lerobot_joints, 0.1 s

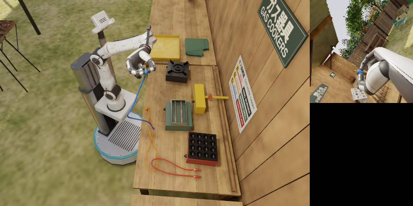R joints -10 -10 76 -116 99 126, 532 -192 1584, 83 -56 0, -56 -83 0, 2, tips 23 48 155, 28 78 157, 9 64 89, -14 61 79, -32 59 72. Torso joints 423. Base. Camera 888 -733 2212, -30 52 -80, 88 48 -2
{"j1.pos": -10.5, "j2.pos": -9.7, "j3.pos": 76.1, "j4.pos": -116.5, "j5.pos": 98.8, "j6.pos": 125.8, "grip.pos": 2, "thumb_x.pos": 23.1, "thumb_y.pos": 47.7, "thumb_z.pos": 154.7, "index_x.pos": 28.0, "index_y.pos": 78.4, "index_z.pos": 157.0, "middle_x.pos": 9.2, "middle_y.pos": 64.0, "middle_z.pos": 89.0, "ring_x.pos": -14.2, "ring_y.pos": 61.0, "ring_z.pos": 79.1, "little_x.pos": -31.5, "little_y.pos": 59.2, "little_z.pos": 72.1, "t1.pos": 422.5, "forward.pos": 0.0, "left.pos": 0.0, "turn_left.pos": 0.0}

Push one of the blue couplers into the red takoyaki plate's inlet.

{"j1.pos": -10.5, "j2.pos": -9.7, "j3.pos": 76.0, "j4.pos": -116.5, "j5.pos": 98.8, "j6.pos": 125.7, "grip.pos": 0, "thumb_x.pos": 28.0, "thumb_y.pos": 67.7, "thumb_z.pos": 145.5, "index_x.pos": 29.4, "index_y.pos": 60.7, "index_z.pos": 146.0, "middle_x.pos": 9.2, "middle_y.pos": 64.0, "middle_z.pos": 88.9, "ring_x.pos": -14.3, "ring_y.pos": 61.3, "ring_z.pos": 78.7, "little_x.pos": -31.0, "little_y.pos": 59.2, "little_z.pos": 72.1, "t1.pos": 422.5, "forward.pos": 0.0, "left.pos": 0.0, "turn_left.pos": 0.0}
